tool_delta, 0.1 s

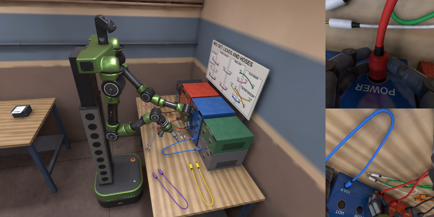R 78 878 931, 15 95 27, -88 0 48, 126, tips 0 -75 146, 12 74 146, -12 74 147. L 258 1005 1190, 19 98 -8, -16 11 98, 18, tips 0 17 145, 12 -19 147, -12 -19 147. Base. Camera 1061, 2 56 83, 100 -4 0

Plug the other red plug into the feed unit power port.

R500499501500500500499t500500500i500500500m500500500 L492501501500499499485t500474488i500521492m500523491 B500500500
